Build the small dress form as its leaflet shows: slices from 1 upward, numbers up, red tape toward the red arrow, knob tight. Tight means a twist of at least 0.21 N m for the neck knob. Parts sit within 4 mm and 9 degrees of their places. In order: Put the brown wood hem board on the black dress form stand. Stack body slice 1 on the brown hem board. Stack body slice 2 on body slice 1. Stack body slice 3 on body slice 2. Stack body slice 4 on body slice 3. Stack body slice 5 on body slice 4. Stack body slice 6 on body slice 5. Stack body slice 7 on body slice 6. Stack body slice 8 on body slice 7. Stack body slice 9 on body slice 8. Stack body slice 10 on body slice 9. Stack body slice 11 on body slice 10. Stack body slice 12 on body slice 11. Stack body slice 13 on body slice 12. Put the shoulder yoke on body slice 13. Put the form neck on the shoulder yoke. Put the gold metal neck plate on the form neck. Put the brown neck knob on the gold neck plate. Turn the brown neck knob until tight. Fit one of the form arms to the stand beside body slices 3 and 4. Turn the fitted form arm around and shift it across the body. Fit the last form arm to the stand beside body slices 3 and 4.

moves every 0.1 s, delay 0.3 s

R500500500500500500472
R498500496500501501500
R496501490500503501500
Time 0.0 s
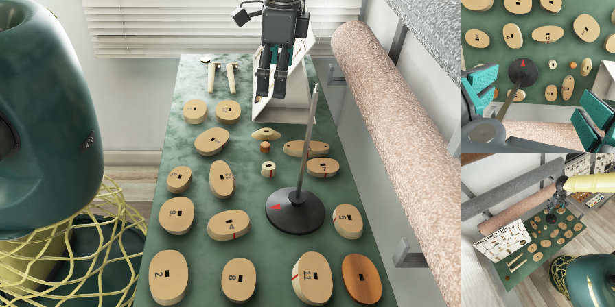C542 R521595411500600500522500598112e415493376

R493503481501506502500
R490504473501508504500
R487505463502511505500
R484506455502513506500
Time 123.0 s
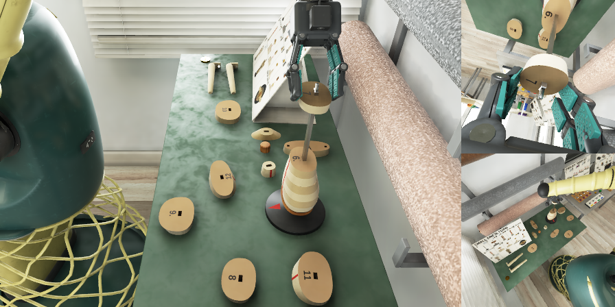C542 R537590394501573432600500502057e449512358

R500506500
R500510500
R500514500
R499520500
R499525500
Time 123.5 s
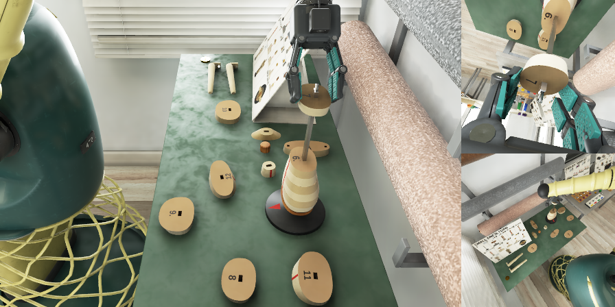C542 R537591394501573432600500502057e450513358

R499527500
R499526500
R500526500
R500527500
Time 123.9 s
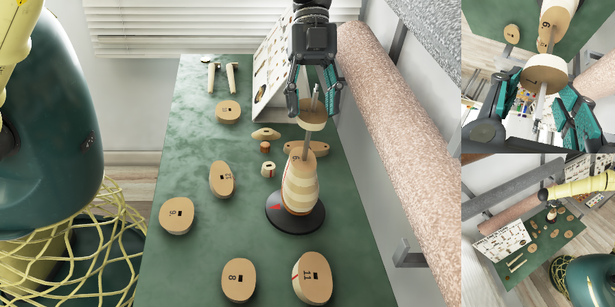C542 R537600394501573432600500502057e452515358

R500527500
R499525500
R499523500
R500520500
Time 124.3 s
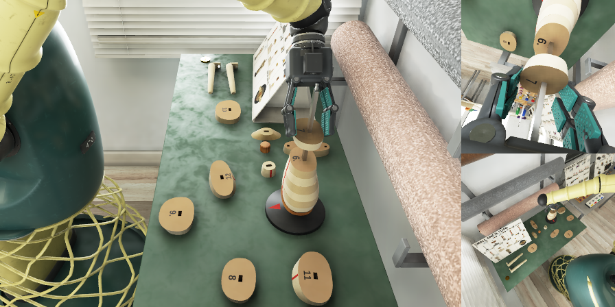C542 R537612394501573431600500502057e457518358

R500515500
R500511500
R500506500
R500504500
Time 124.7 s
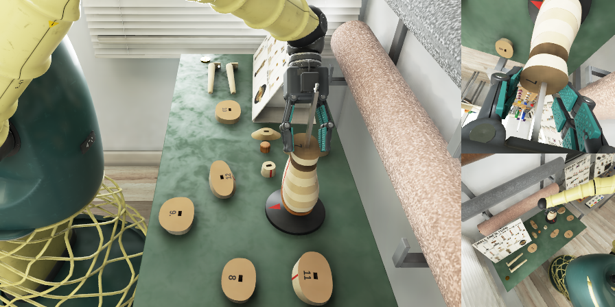C542 R537621394501573432600500502057e461522358

R499502500
R499501500
hold
hold
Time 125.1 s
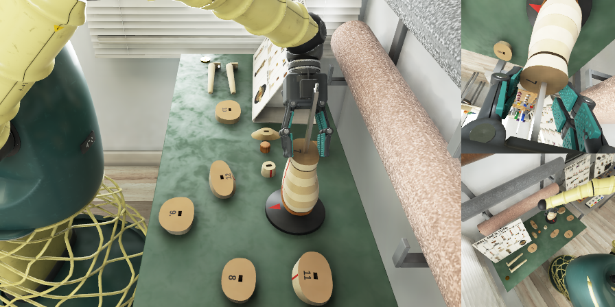C542 R537624394501573432600500502057e462523358

R500500500500500500523
hold
hold
hold
hold
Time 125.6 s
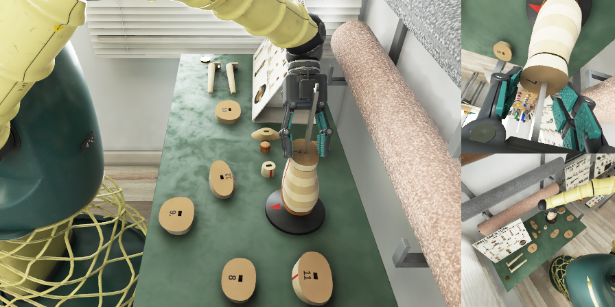C542 R537624394502573432600499502062e462523358

hold
R499499507
R499497515
R500493525
R498490532
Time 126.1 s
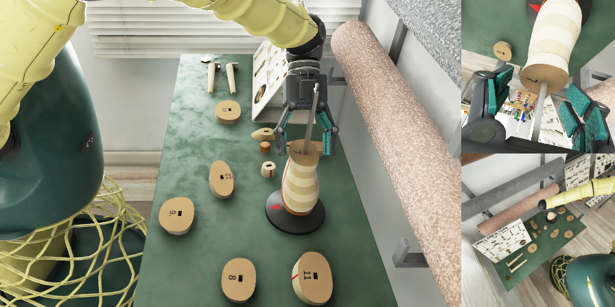C542 R537624394501573432600500502080e462523358

R486490536e496494524
R472491535500501500500e490489521
R459492525e485485512
R452495513500501501500e481483501
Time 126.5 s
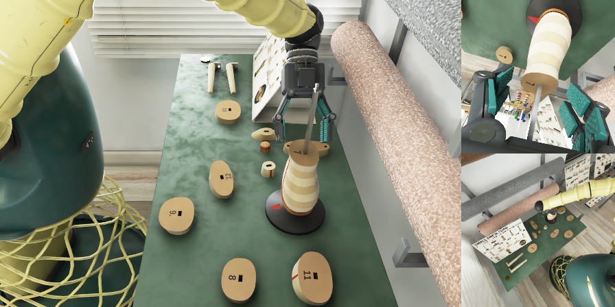C542 R537622403502573432600500502080e463523365

R450500497501502501500e480483490
R453504483501503500500
R461507469
R470509459500503501500
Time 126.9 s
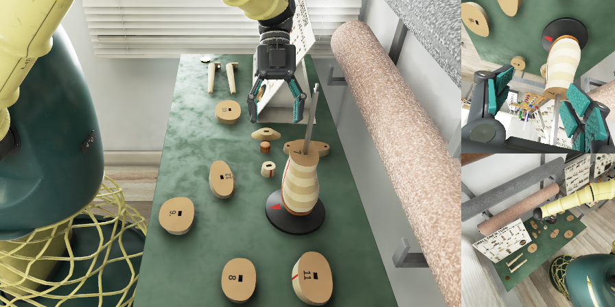C542 R521619414501573431600499501080e457517371

R479510452
R485511450500503501500
R488512449
R491513449500502501500
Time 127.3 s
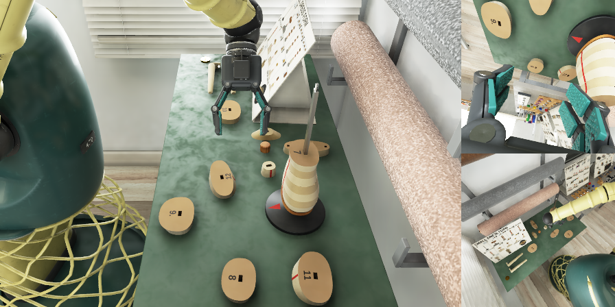C542 R504621403499573432600499498080e449511360

R493514449500502500500
R495516450500502500500
R498520452500502500500
R501525455
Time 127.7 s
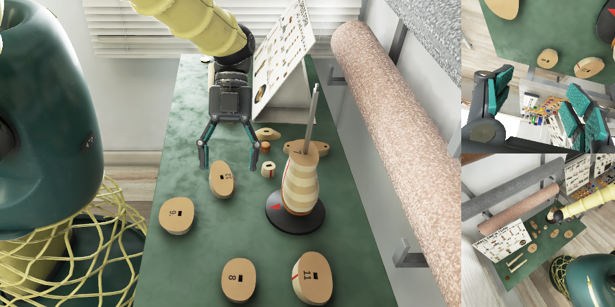C542 R498626381497573432600500495080e443512343

R507532460500501500500
R511537466
R513543473499501500500
R513546479
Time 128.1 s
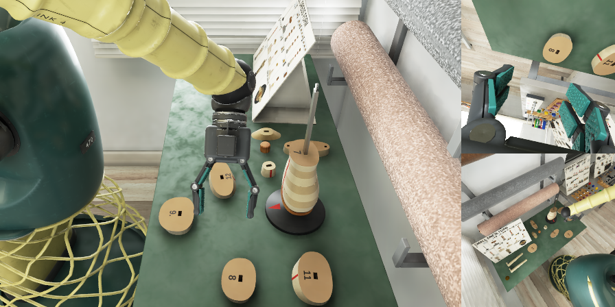C542 R497635361495574432600500492080e441515329

R510542488
R506536495
R503527499
R502519501
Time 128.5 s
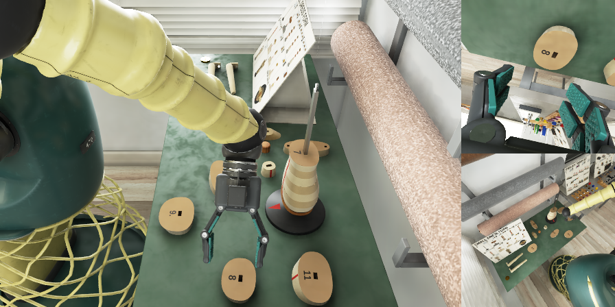C542 R502653348493573432600500490080e450525324

R501511501
R500506501
R500503500
hold
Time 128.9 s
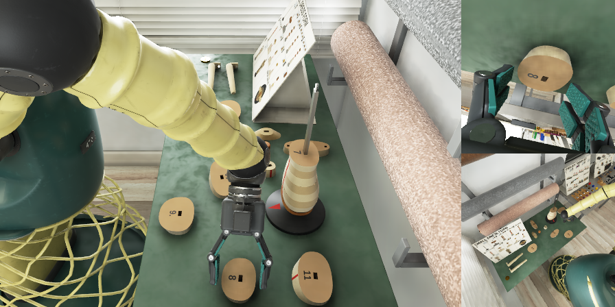C542 R504665347494573432600500491080e458532325

hold
hold
R500499501500500500470
hold
